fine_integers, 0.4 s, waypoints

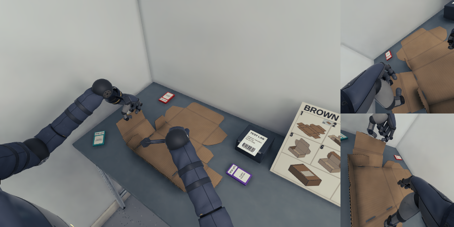R 551 -2 969, 7 3 -100, 88 48 7, 96, tips 16 -12 123, 21 106 124, 4 106 126, -13 107 122, -28 104 102. L 602 233 1002, -10 -1 -99, -99 11 10, 13, tips 17 -26 106, 17 -67 108, 7 -43 75, -10 -40 66, -22 -39 59. Base. Camera 112 -276 1655, 61 39 -69, 47 -88 -9
55086,-156,96878,15841,26620,881,9600,1559,-1180,12285,2108,10568,12423,393,10601,12561,-1253,10674,12161,-2816,10441,10220,60249,23304,100190,20332,-22802,-881,1347,1735,-2646,10615,1725,-6655,10807,673,-4332,7470,-968,-4027,6564,-2168,-3920,5911,0,0,0

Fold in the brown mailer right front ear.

49648,-2367,99275,16857,25851,1190,9600,1549,-1188,12281,2112,10562,12425,388,10608,12557,-1256,10666,12164,-2816,10434,10224,60632,19224,99469,14735,-27053,-527,1337,1687,-2656,10598,1726,-6641,10809,673,-4334,7463,-947,-4005,6496,-2123,-3948,5883,-4,0,-1
